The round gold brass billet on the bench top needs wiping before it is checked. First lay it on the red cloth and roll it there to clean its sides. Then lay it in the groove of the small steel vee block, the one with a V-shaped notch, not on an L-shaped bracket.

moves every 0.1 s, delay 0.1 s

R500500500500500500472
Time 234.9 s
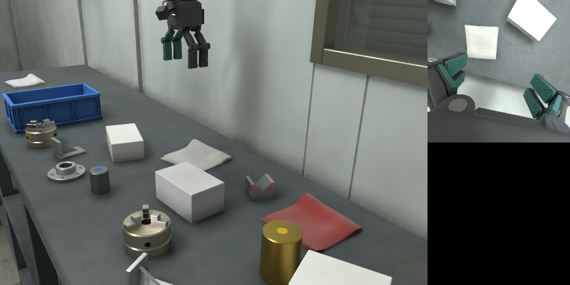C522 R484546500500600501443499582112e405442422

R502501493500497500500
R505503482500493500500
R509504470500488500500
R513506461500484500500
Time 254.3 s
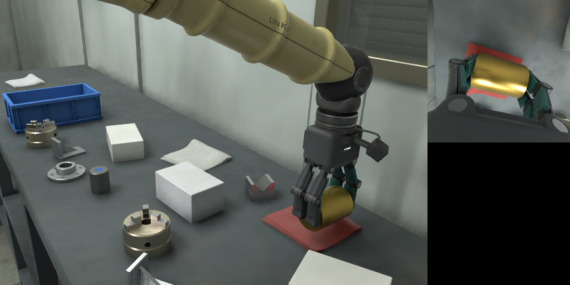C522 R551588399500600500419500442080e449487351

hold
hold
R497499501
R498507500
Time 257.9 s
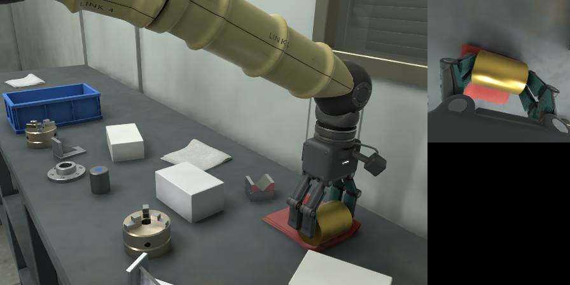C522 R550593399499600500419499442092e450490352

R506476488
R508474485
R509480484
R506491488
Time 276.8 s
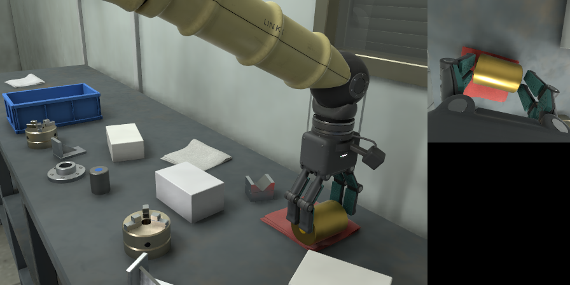C522 R550589396501600500416501446092e448486351

R508484485
R505494490
hold
R500499500
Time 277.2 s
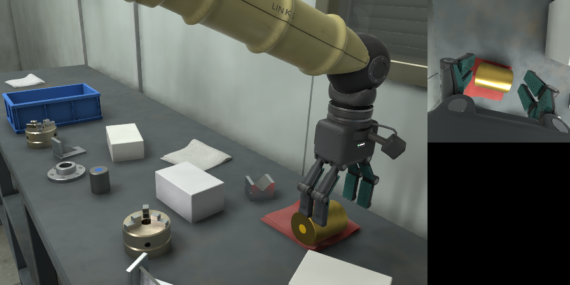C522 R553583391500600500416500446092e448485349

hold
R499499501500500500460
R500499499500500500460
R502500497500500499460
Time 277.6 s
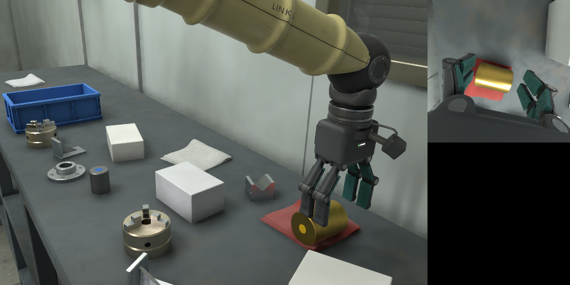C522 R553583391500600500416500446081e448486349

R502501496500500499474
R502501496500500500500
R502504497
R501509500
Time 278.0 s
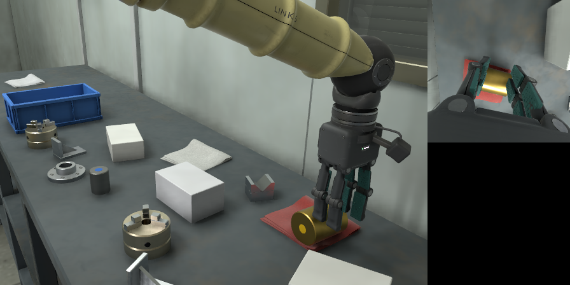C522 R554584389500600500416500446044e448486348

R497507504
R493502510
R490501516
R487502521
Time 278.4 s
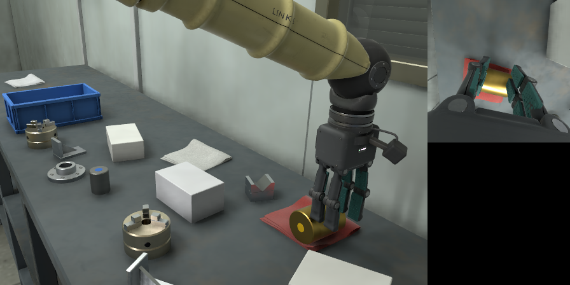C522 R553584391500600501416501446044e448487349

R484504525
R483506526e498492506
R483505526e498492506
R483505527e498492509
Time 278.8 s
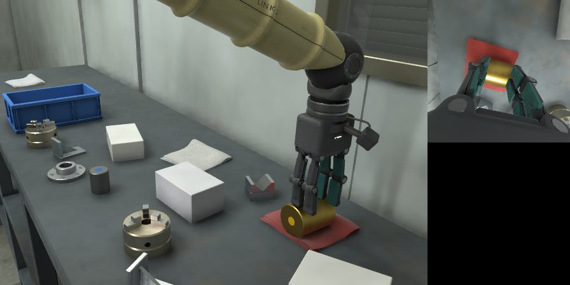C522 R546584402500600501416500446044e447482351

R483506528e498492511
R483506527e498492511
R484506524e498493510
R486506522e499495508
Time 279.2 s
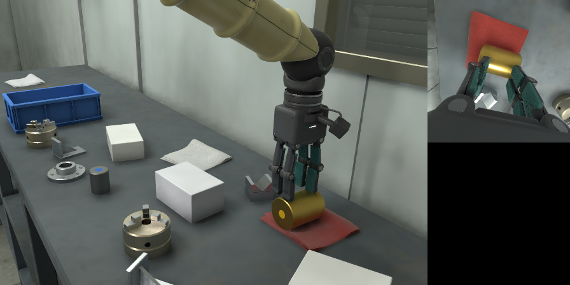C522 R539583413500600500416500446044e445478355

R490505516
R493505511
R496501505
R498496503
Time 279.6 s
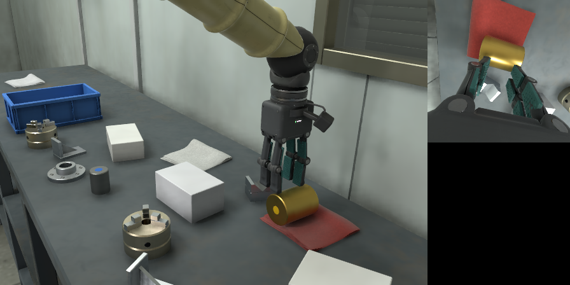C522 R535583419501600500416500446044e445475358

R499495501
hold
hold
R499499501
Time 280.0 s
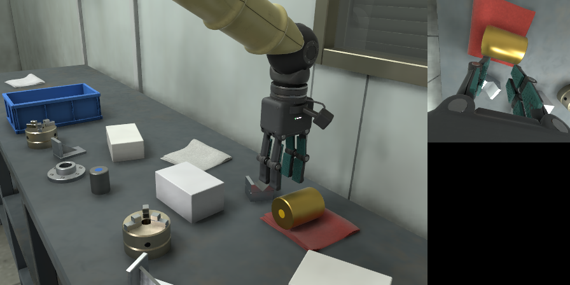C522 R535582419500600500416500446044e444475358

hold
hold
hold
R509501485
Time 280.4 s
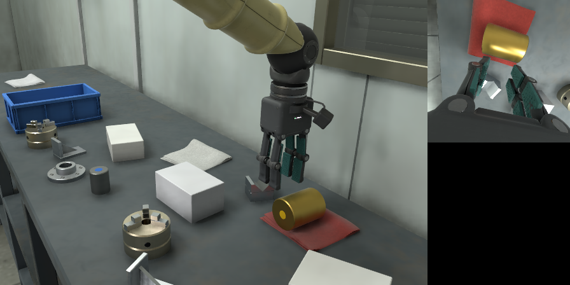C522 R535582419500600500416500446044e444475358

R519501469
R524502461500499500500
R522502465
R513504480
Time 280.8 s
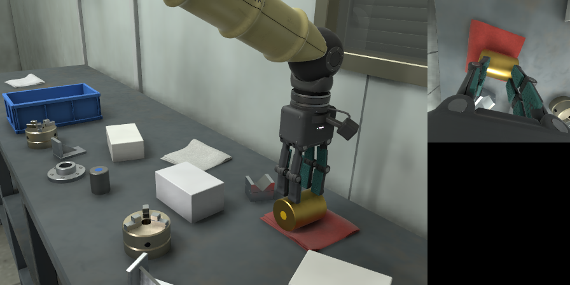C522 R543583407500600500416500445044e445478354

R504506494
R498506502
R497506505
R496506507
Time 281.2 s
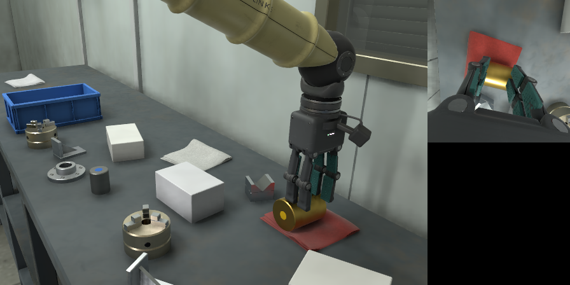C522 R545584404500600501416501445044e446481352

R494506509
R493506510
R493506510
R493506511e500499503
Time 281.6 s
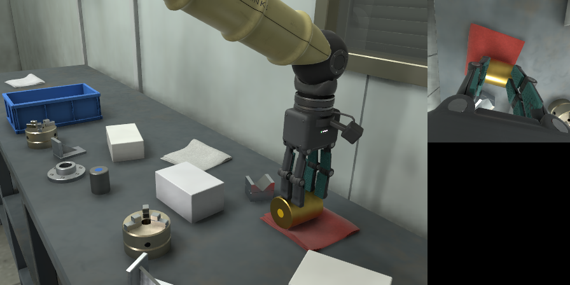C522 R543584407500600501416500445044e446480354

R493506511e500499502
R493506511
R493506511
R493506510
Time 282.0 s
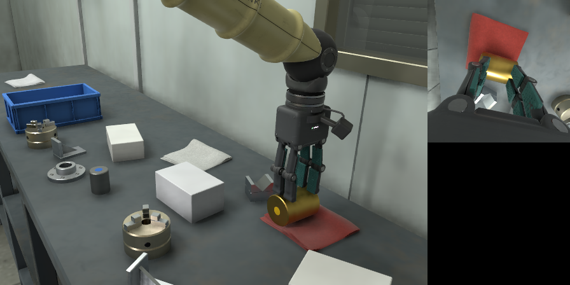C522 R540583412500600500416500445044e446479355

R494506508
R495506506
R497506504
R498502502
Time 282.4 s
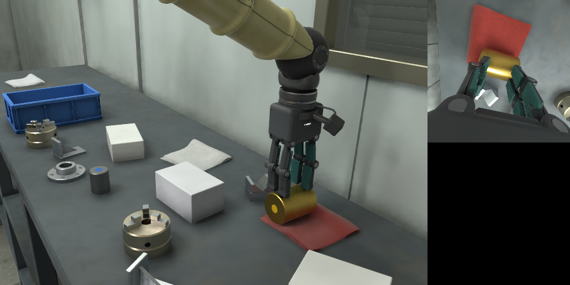C522 R538583414501600500416501445044e445477356

R499497501
R499496501
hold
hold
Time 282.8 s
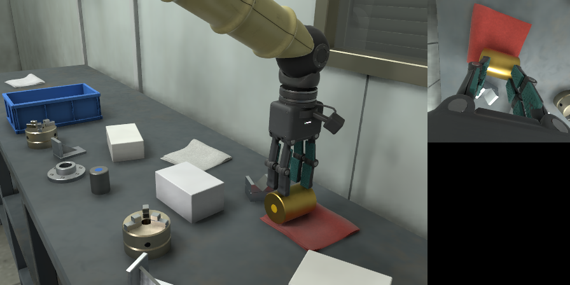C522 R538582415500600500416500445044e445476356

hold
R499500500500500500540
R499500500500500500540
R499499501500500500540
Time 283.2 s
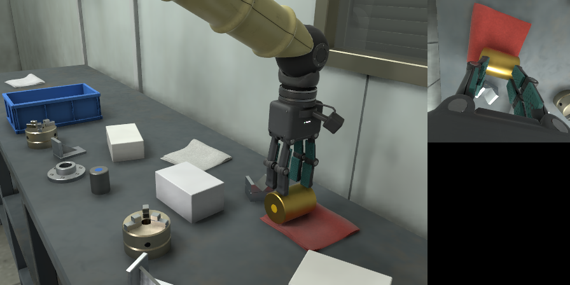C522 R538582415500600500416500445056e445476356

R499499501500500500531
hold
hold
hold
